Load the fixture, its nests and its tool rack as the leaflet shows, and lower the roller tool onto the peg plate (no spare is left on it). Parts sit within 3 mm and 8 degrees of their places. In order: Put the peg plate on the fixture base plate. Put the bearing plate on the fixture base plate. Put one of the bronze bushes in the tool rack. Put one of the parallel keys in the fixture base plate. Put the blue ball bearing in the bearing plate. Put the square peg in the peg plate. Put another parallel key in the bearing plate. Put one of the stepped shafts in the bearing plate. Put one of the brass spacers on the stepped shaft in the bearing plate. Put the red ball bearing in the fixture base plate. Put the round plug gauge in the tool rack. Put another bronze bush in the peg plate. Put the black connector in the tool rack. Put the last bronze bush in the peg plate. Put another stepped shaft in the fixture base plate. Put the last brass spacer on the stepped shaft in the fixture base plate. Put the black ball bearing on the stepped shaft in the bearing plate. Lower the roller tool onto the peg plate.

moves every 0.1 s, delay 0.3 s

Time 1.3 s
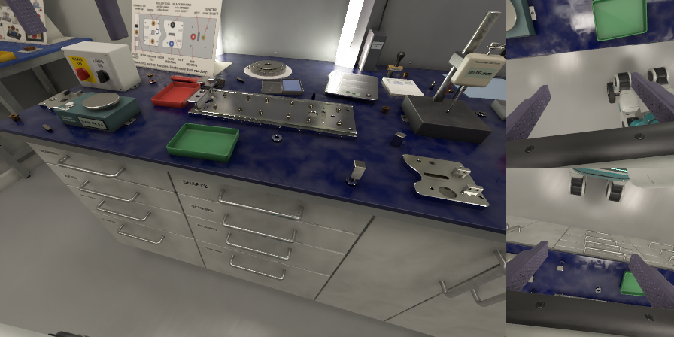C542 R515502286500600500403500523128e569470247 L434518335500600500597500478128e400480275 E514544

hold
E490496
E465486
E432473
E401460
E381453
E378451
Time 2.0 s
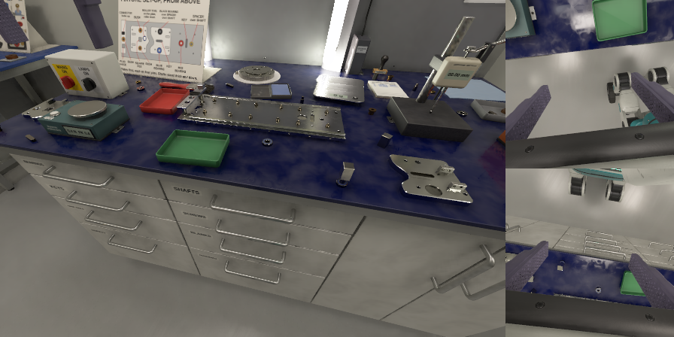C541 R513502287500600500402500518128e568471250 L429518332500600500598500482128e399481270 E511543

E392457
E422469
hold
hold
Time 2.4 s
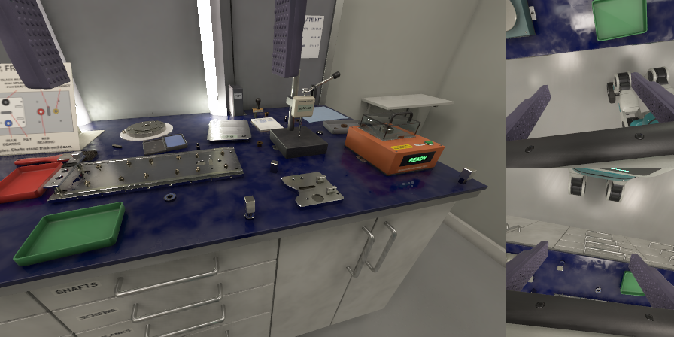C529 R482507285500600500406500466128e548475281 L387522282500600500594500534128e392485213 E480530

hold
hold
hold
hold
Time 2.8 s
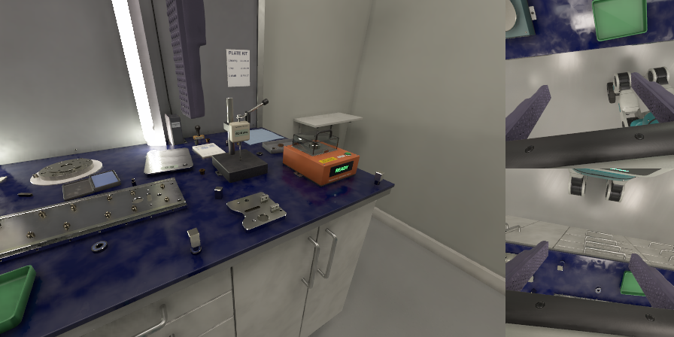C525 R471509281500600500415500448128e536477290 L379524258500600500585500553128e397487192 E469526

hold
R500499500 L500499500
R500495500e500495500 L500495500e500495500
R500489500e500488500 L500489500e500489500
R500483500e500483500 L500483500e500483500
R500479500e499480499 L500479500e501480501
R500475500e498478496 L500474500e502478502
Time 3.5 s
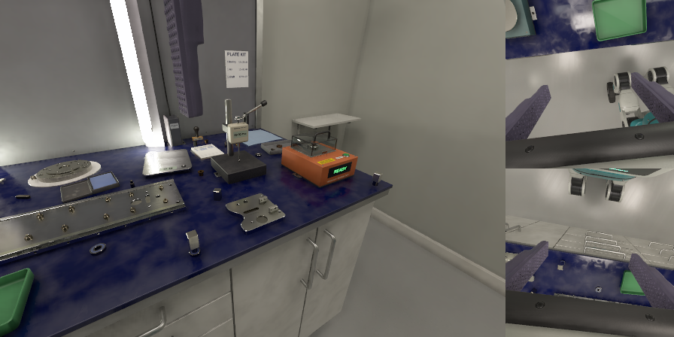C524 R470508281500600500415500447128e536477290 L379524257500600500585500553128e397487191 E468526

R500476500e499479498 L500476500e501479501
R500480500e499480501 L500480500e500480500
R500481500e500481501 L500481500e500480500
R500480500e500480500 L500480500e500480500
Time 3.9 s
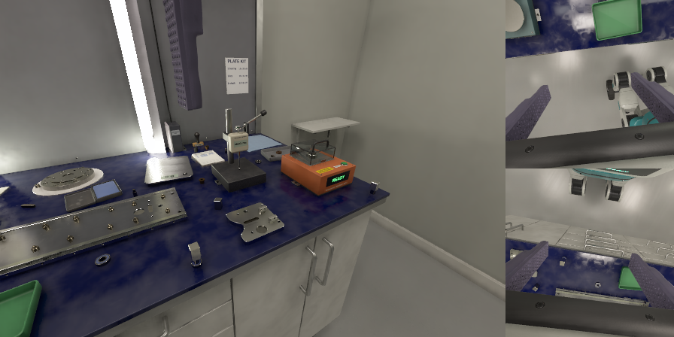C524 R470507281500600500415500447128e535478289 L379522258500600500585500553128e398487192 E468526

R500479500e500479499 L500480500e500480500
R500480500e500479499 L500480500e500480500
R500480500e500480499 L500480500e500480500
R500480500e500480500 L500480500e500480500
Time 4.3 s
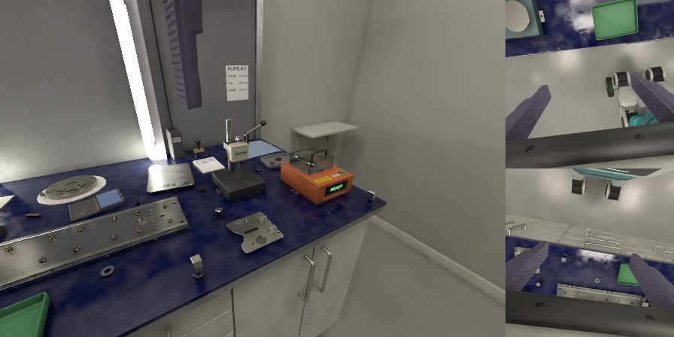C524 R470507281500600500415500447128e535478289 L379522257500600500585500553128e398487192 E468526

R500481500e500480501 L500481500e500480500
R500481500e500480501 L500481500e500480500
R500480500e500481501 L500480500e500480500
R500480500e500480500 L500480500e500480500
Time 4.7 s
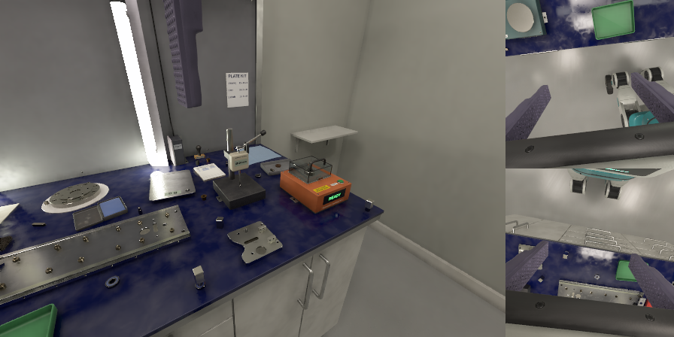C524 R470507281500600500415500447128e535477289 L379522257500600500585500553128e398487192 E468526

R500481500e500480501 L500481500e500480500
R500484500e501481503 L500484500e498481498
R500489500e502484504 L500489500e497485497
Re502492502
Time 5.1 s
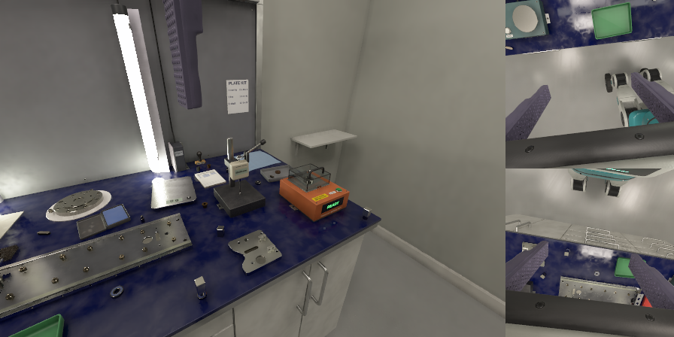C524 R470507281500600500415500447128e535477289 L379522257500600500585500553128e398487192 E468526

R500499500 L500499500
hold
hold
hold
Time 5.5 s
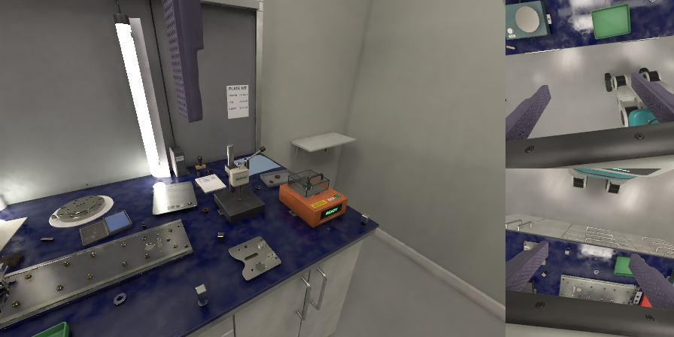C524 R470509281500600500415500447128e536477290 L379525258500600500585500553128e397487191 E468526

E502501
E517510
E545528
E576548
E597562
